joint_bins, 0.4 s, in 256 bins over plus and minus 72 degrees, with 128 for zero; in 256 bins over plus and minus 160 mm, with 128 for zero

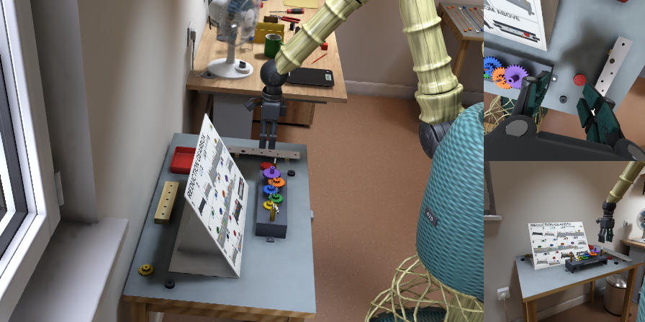R joints 164 17 -21 123 -14 -37 1, 544 -462 152, 0 1 -100, -27 -96 -1, 60. Torso joints 453. Camera 1021 1069 1123, -21 -81 -55, -98 21 7

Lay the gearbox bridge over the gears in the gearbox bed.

126 140 116 122 121 131 119 137 128
